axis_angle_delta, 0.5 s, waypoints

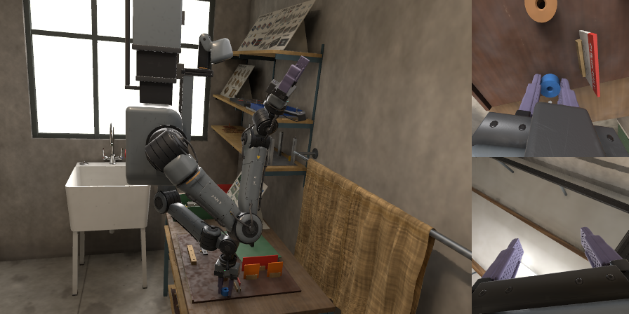R 394 -308 923, 26 -46 85, 53 80 27, 94. L 289 -58 27, -1 0 -100, 92 -39 -1, 31. Base. Camera 25 -1283 914, 20 95 -25, 98 -19 8

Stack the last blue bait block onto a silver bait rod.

right position: 0.0 0.0 0.0
left position: 1.3 6.9 5.0; rotation: -0.19 -0.88 -0.44 0.8; gripper: 0.0
base: 0.0 0.0 0.0
